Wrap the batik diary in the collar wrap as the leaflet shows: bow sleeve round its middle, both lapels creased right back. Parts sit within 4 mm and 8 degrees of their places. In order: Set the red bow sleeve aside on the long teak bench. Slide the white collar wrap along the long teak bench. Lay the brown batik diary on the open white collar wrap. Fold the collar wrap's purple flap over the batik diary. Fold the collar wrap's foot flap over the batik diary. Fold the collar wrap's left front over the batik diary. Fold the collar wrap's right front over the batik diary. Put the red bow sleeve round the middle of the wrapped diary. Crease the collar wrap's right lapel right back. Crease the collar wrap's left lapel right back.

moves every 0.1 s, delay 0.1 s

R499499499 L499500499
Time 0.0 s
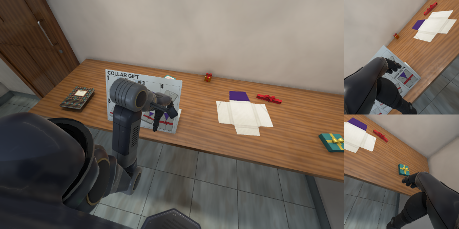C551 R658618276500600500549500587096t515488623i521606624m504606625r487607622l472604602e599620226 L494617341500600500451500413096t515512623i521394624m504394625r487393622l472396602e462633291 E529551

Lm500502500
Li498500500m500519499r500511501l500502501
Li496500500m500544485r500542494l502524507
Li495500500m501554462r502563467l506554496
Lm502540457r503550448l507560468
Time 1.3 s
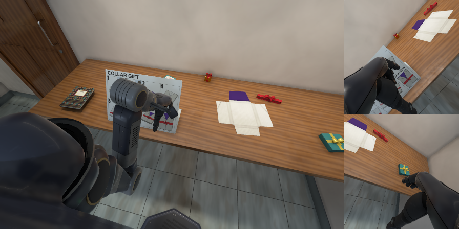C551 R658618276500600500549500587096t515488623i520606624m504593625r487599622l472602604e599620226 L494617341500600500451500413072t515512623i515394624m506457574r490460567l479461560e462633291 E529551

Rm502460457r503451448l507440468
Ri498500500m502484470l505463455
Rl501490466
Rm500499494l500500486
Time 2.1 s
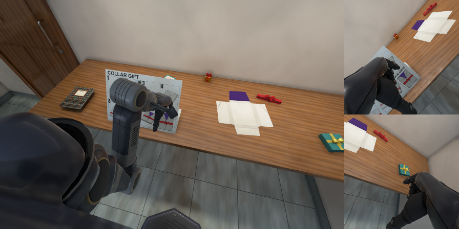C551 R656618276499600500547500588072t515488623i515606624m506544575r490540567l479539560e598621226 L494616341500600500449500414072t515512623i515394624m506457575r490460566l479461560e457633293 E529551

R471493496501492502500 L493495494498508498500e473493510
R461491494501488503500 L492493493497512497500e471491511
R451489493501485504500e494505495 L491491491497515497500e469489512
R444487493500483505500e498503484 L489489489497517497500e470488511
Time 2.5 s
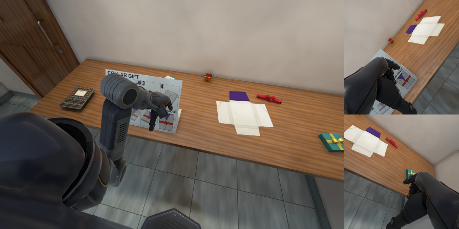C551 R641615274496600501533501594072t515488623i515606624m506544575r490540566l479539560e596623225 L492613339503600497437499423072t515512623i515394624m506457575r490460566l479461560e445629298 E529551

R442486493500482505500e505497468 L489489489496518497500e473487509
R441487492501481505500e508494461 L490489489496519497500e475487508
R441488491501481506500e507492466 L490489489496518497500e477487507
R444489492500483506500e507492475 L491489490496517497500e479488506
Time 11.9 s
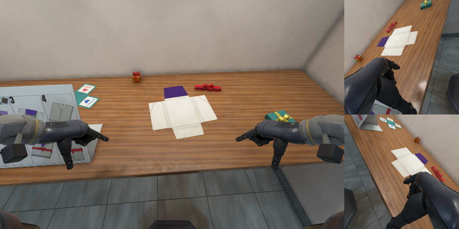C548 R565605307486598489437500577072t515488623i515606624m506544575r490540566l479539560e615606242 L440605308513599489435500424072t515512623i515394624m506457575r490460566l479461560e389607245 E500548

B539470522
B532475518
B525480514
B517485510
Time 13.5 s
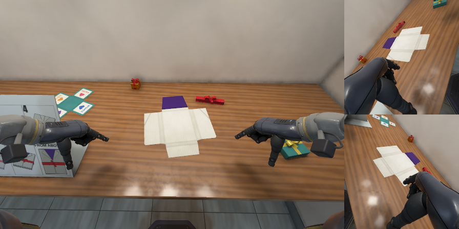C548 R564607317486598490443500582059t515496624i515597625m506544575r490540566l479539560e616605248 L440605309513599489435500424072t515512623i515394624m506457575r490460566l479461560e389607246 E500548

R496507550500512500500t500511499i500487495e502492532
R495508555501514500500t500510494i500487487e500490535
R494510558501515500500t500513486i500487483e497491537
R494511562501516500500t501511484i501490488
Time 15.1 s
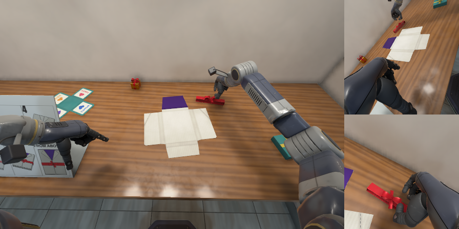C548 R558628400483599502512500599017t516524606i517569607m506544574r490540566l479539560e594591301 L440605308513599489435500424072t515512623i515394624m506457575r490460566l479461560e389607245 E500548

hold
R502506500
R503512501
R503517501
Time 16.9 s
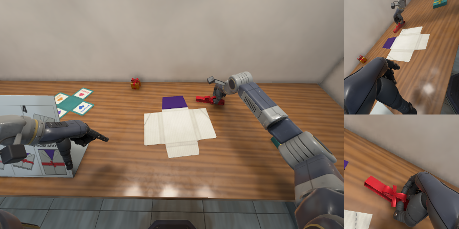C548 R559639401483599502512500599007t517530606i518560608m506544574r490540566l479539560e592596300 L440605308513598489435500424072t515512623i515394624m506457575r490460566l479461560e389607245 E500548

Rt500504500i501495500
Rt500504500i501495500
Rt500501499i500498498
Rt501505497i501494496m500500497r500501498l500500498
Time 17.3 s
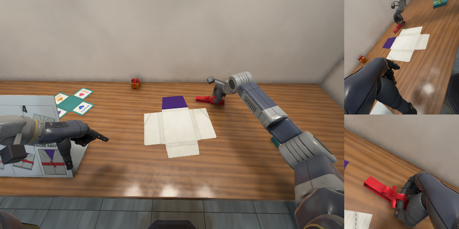C548 R559639401483599502512500599004t517532607i519558609m506544574r490540566l479539560e592596300 L440605308513598489435500424072t515512623i515394624m506457575r490460566l479461560e389607245 E500548

R500500499t502509494i502491493r500500497
Rt502510495i502491495m500500497r500500497l501500497
Rt501510496i502489495m500500497r500500497
Ri501489495m500500497r500500497l501501497
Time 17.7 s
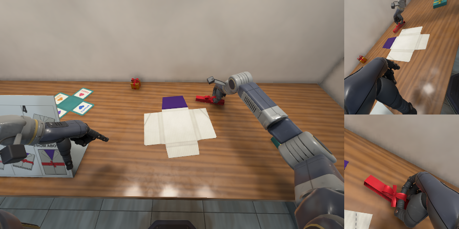C548 R559639401483599502512500599002t518534606i521557608m506544569r490540562l479539556e592596300 L440605308513598489435500424072t515512623i515394624m506457575r490460566l479461560e389607245 E500548

Rm500500497r500500497
Rm500500497r500500497l500500498
R500496499t501510495m500500497r500500497l500500498
R500490499
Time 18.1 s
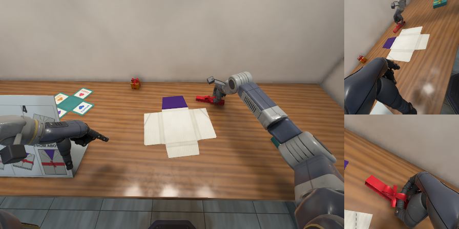C548 R559638401483599502512500599002t518534606i518557608m506544566r491540559l479540553e592596300 L440605308513598489435500424072t515512623i515394624m506457575r490460566l479461560e389607245 E500548

R500481496m500500497r499501498l500501498
R500472490e510490499
R499468479500499500500e516492493
R498469466500498501500m500501499r500501499l500501499e520498486
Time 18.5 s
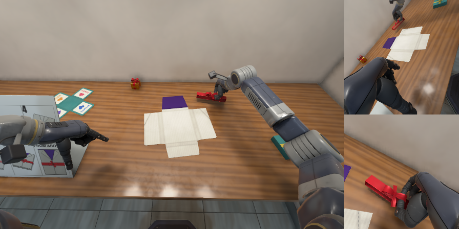C548 R558626395483599503511499599002t518534606i518557608m506544563r490541557l479541552e597593298 L440605308513598489435500424072t515512623i515394624m506457575r490460566l479461560e389607245 E500548

R497473455499497501500
R496478447499497500500
R495482441499497500500r500502499e520510472
R495486438499497500500e519510469
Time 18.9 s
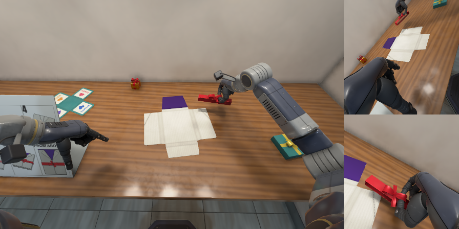C548 R556617372483599502508499600002t518534606i518557608m506545563r490542556l478542551e606596287 L440605308513598489435500424072t515512623i515394624m506457575r490460566l479461560e389607245 E500548

R495489437499497500500e516511468
R495491438499497500500e513512469
R495494440499497500500e510512470
R496495444499497500500e507511471
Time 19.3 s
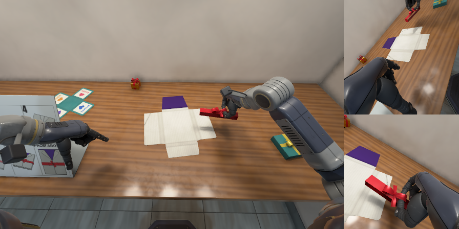C548 R554614349483599502504499600002t518534606i518557608m506545563r490543556l478542551e612601273 L440605308513598489435500424072t515512623i515394624m506457575r490460566l479461560e389607245 E500548

R496496450498497500500e505509475
R496498456e503509478
R497499468499498500500e502506483
R499500485e501502492
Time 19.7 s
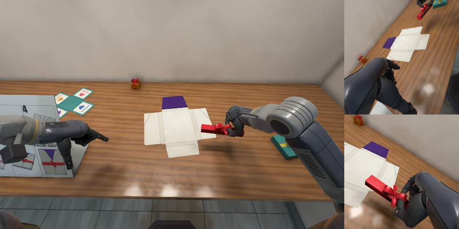C548 R553613331483599501501499600002t518534606i518557608m506545563r490543556l478542551e613605263 L440605309513598489435500424072t515512623i515394624m506457575r490460566l479461560e389607245 E500548

hold
hold
hold
B496499500
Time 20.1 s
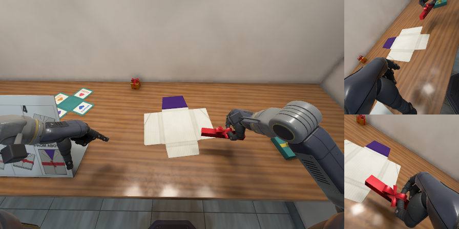C548 R553613330483599500501500600002t518534606i518557608m506545563r490543556l478542551e613605263 L440605308513598489435500424072t515512623i515394624m506457575r490460566l479461560e389607245 E500548

B484495499
B469491497
B458488497
B457488497
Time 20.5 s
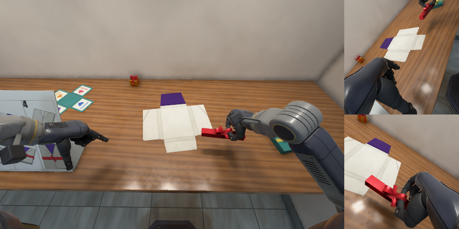C548 R553613329483599500501500600002t518534606i518557608m506545563r490543556l478542551e613605265 L440605308513599489435500424072t515512623i515394624m506457575r490460566l479461560e388607247 E500548

B464490497
B479494498
hold
hold
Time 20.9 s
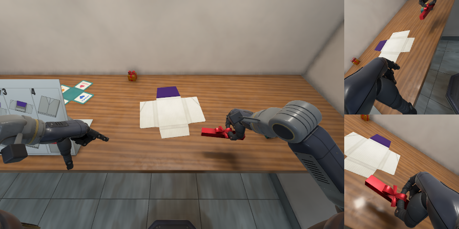C547 R552613331483599501501499600002t518534606i518557608m506545563r490543556l478542551e613605265 L440605309513599489435501424072t515512623i515394624m506457575r490460566l479461560e389607247 E500548

hold
hold
hold
hold
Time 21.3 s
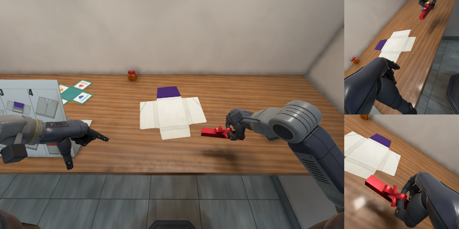C548 R553613330483599500501500600002t518534606i518557608m506545563r490543556l478542551e613605263 L440605308513599489435500424072t515512623i515394624m506457575r490460566l479461560e389607245 E500548

hold
hold
hold
hold
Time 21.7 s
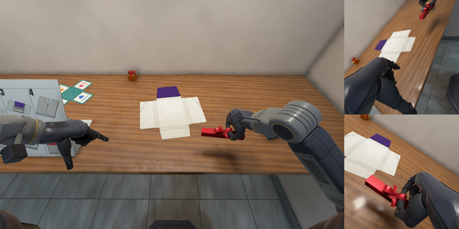C548 R553613330483599500501500600002t518534606i518557608m506545563r490543556l478542551e613605263 L440605308513598489435500424072t515512623i515394624m506457575r490460566l479461560e389607245 E500548

R511510503500498500500
R522523509500496500500
R527534512500495500500
R526539511501494500500e492516468
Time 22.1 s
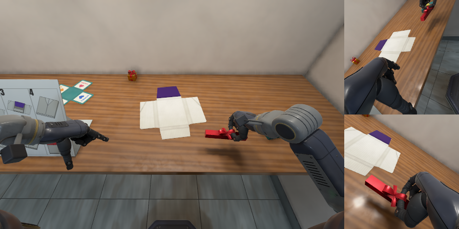C548 R560622333483599499496501600002t518534606i519557608m506545563r490543556l478542551e612610254 L440605308513599489435500424072t515512623i515394624m506457575r490460566l479461560e389607245 E500548

R519539508501494500500e491514473
R511536504500495500500e490512480
R504525501e491509488
R501514500e494506493
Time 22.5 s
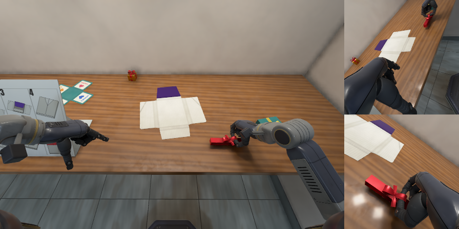C548 R566637336483599498488500599002t518534606i519557608m506545563r490543556l478542551e608615245 L440605309513598489435500424072t515512623i515394624m506457575r490460566l479461560e389607245 E500548

R500507499e497503496
R500503499e499502498
Re500501499
hold
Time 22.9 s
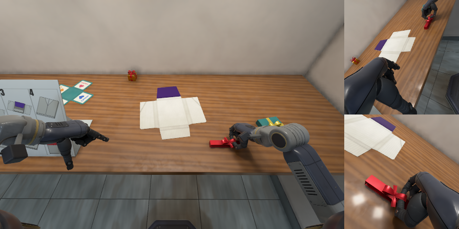C548 R566639336483599498489500599002t518534606i519557608m506545563r490543556l478542551e607616244 L440605309513598489435500424072t515512623i515394624m506457575r490460566l479461560e389607245 E500548

R500500499
hold
Rt501507496i502492495
Rt500502499i500497499
Rt500499500i500501500
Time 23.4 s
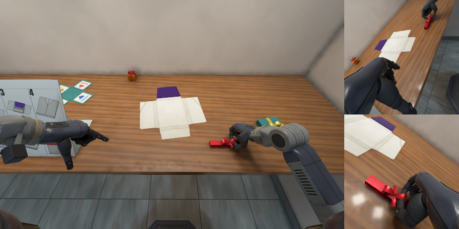C548 R566639336483599498489500599002t518534606i519557608m506545563r490543556l478542551e607616244 L440605309513598489435500424072t515512623i515394624m506457575r490460566l479461560e389607245 E500548

Rt500497501i499502500
Rt500496500i500503500
Rt500496500i500503500
Rt499489500i499513499m500499505r500498504l500500503
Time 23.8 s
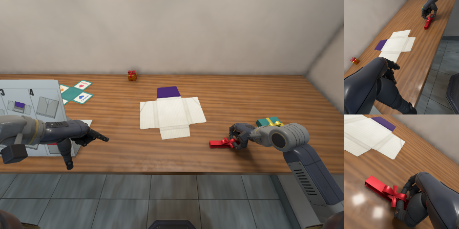C548 R566639336483599498489500599007t518530606i518560608m506545563r490543556l478542551e607616244 L440605309513598489435500424072t515512623i515394624m506457575r490460566l479461560e389607245 E500548

Rt499490501i498512499m500499506r500499504l500499503
Rt499491501m500500506r500498507l501498506
Rt499495500m500500506l500499503
Rm500500505r500500503l500500503
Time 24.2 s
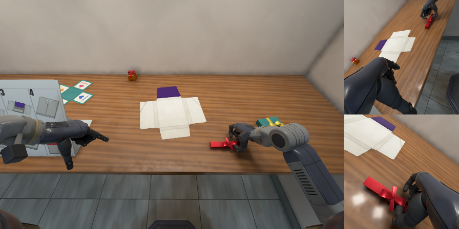C548 R566639336483599498489500599025t517519607i517573607m506544570r490540563l479540556e607616244 L440605309513598489435500424072t515512623i515394624m506457575r490460566l479461560e389607245 E500548

Rt500502499m500500504r500500502l500500502
R500498499m500500502r500500502
R500492499
R500484499r500500502l500500501
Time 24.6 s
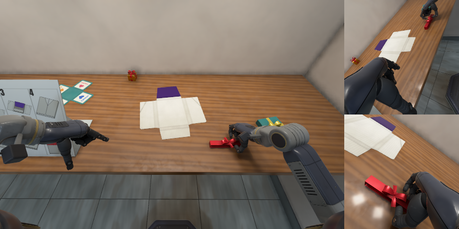C548 R566639336483599498489500599023t516520606i517573607m506544574r490540565l478540558e607616244 L440605309513598489435500424072t515512623i515394624m506457575r490460566l479461560e389607245 E500548

R500473499r500500501
R500467499
R500477499l501499501e511488510
hold
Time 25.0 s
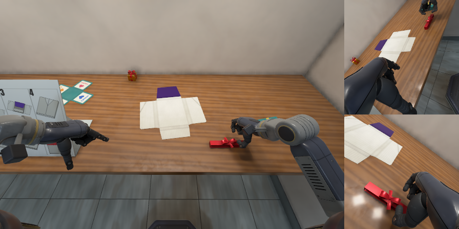C548 R566628336483599498489500599023t517521606i517573607m506544574r490540566l478540559e611611249 L440605309513599489435500424072t515512623i515394624m506457575r490460566l479461560e389607245 E500548

R500499500
hold
R500500499
hold
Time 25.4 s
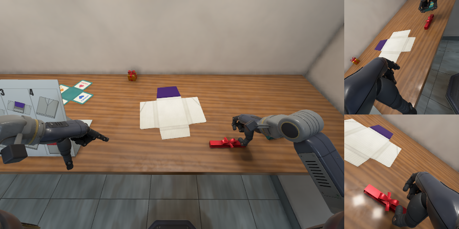C548 R566627336483599498489500599023t517521606i517573607m506544574r490540566l479539560e612611249 L440605308513599489435500424072t515512623i515394624m506457575r490460566l479461560e389607245 E500548

hold
R494493508500499501500t499492505i499508505 L507502514500496499500
R486488519500499502500t499488512i499516516 L514505530499493499500
R480490528499499502500t499481517i499522517 L518508540498491498500
R477493533498498503500t498475511i500521509 L520509546498489498500
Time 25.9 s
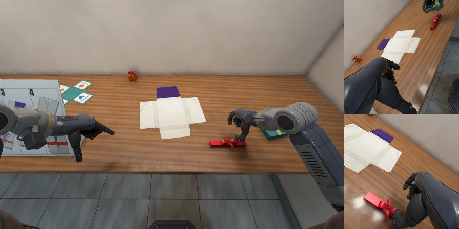C548 R559623345481598496487502599051t516504622i515595625m506544574r490540566l479539560e612607260 L446608322517598488443500418072t515512623i515394624m506457575r490460566l479461560e389606255 E500548

R474494537499498503500t502480504e495486544 L522510550499487498500e504494538
R471496539499498503500t500490500i500507498e490485545 L524511553499486497500e507493540
R470498541499498503500t500496499e485486545 L525512556499485497500e512494543
R469499543499498503500e480487543 L526513558498485497500e516494544
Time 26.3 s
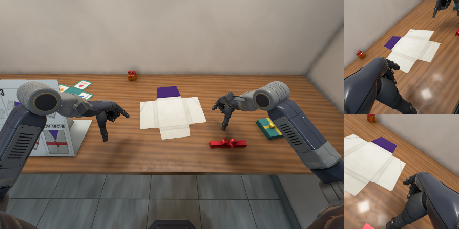C548 R548622361477597493484504599069t515489623i515602625m506544574r490540566l479539560e608601280 L456612343522597488459498409072t515512623i515394624m506457575r490460566l479461560e392603272 E500548

R469501544499498504500e476487541 L527513559498485497500e520493543
R469502543499498504500e473487538 L527514559499485497500e524493541
R470504541499498503500e470487535 L526515557499485497500e526493538
R471505540500498503500e468488532 L524515554499486497500e528493536
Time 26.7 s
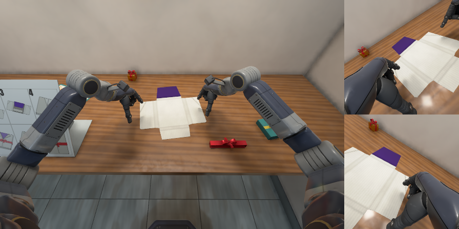C548 R534623380472595489480506598070t515488623i515601625m506544574r490540566l479539560e597595297 L468619368529595489479495402072t515512623i515394624m506457575r490460566l479461560e402599290 E500548

R474507537500498503500 L522516550500486498500e529493532
R477509534499499503500 L520517545500487498500
R481513527500499502500 L517519536500489498500
R486515520500499501500 L512519527500491498500
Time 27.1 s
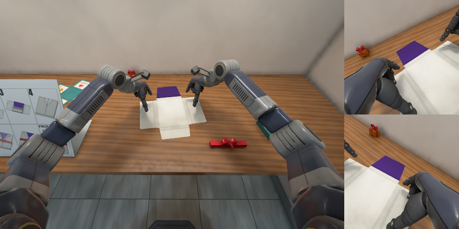C548 R523628395469594486477507597070t515488623i515601625m506544574r490540566l479539560e583590308 L478628389533594493498493400072t515512623i515394624m506457575r490460566l479461560e415597302 E500548

R493511510 L506513515500494499500
hold
L500499499
hold
